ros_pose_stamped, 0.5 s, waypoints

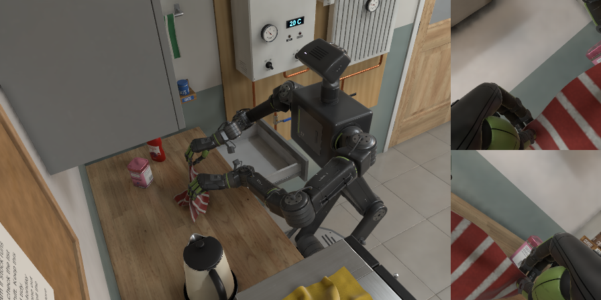R 526 -218 1032, 45 -14 -88, 87 -14 47, 0, tips 16 45 122, 21 58 125, 4 57 125, -13 53 122, -27 55 109. L 581 -44 1031, 67 -17 -72, -67 27 -69, 0, tips 16 -43 123, 21 -57 125, 4 -56 126, -13 -51 122, -28 -52 110. Base. Camera 749 921 2002, -24 -74 -62, -92 38 -9
right_pose: {position: {x: 0.5261, y: -0.2181, z: 1.0316}, orientation: {x: 0.744, y: 0.622, z: 0.134, w: 0.205}}
right_gripper: {position: 0.0000}
right_thumb: {thumb_x: 0.0160, thumb_y: 0.0446, thumb_z: 0.1218}
right_index: {index_x: 0.0210, index_y: 0.0583, index_z: 0.1251}
right_middle: {middle_x: 0.0036, middle_y: 0.0574, middle_z: 0.1247}
right_ring: {ring_x: -0.0126, ring_y: 0.0532, ring_z: 0.1217}
right_little: {little_x: -0.0275, little_y: 0.0550, little_z: 0.1094}
left_pose: {position: {x: 0.5813, y: -0.0440, z: 1.0308}, orientation: {x: -0.532, y: 0.760, z: -0.282, w: 0.245}}
left_gripper: {position: 0.0000}
left_thumb: {thumb_x: 0.0163, thumb_y: -0.0428, thumb_z: 0.1230}
left_index: {index_x: 0.0213, index_y: -0.0573, index_z: 0.1254}
left_middle: {middle_x: 0.0039, middle_y: -0.0557, middle_z: 0.1256}
left_ring: {ring_x: -0.0126, ring_y: -0.0508, ring_z: 0.1220}
left_little: {little_x: -0.0279, little_y: -0.0524, little_z: 0.1096}
base: {forward: 0.0000, left: 0.0000, turn_left: 0.000}

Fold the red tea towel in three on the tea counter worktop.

right_pose: {position: {x: 0.5260, y: -0.2183, z: 1.0319}, orientation: {x: 0.744, y: 0.622, z: 0.135, w: 0.205}}
right_thumb: {thumb_x: 0.0172, thumb_y: 0.0563, thumb_z: 0.1168}
right_index: {index_x: 0.0204, index_y: 0.0480, index_z: 0.1211}
right_middle: {middle_x: 0.0039, middle_y: 0.0529, middle_z: 0.1226}
right_ring: {ring_x: -0.0126, ring_y: 0.0531, ring_z: 0.1217}
right_little: {little_x: -0.0275, little_y: 0.0549, little_z: 0.1094}
left_pose: {position: {x: 0.5812, y: -0.0441, z: 1.0309}, orientation: {x: -0.532, y: 0.760, z: -0.282, w: 0.245}}
left_thumb: {thumb_x: 0.0174, thumb_y: -0.0578, thumb_z: 0.1168}
left_index: {index_x: 0.0204, index_y: -0.0464, index_z: 0.1214}
left_middle: {middle_x: 0.0044, middle_y: -0.0507, middle_z: 0.1231}
left_ring: {ring_x: -0.0126, ring_y: -0.0514, ring_z: 0.1220}
left_little: {little_x: -0.0277, little_y: -0.0532, little_z: 0.1097}
base: {forward: 0.0000, left: 0.0000, turn_left: -0.052}
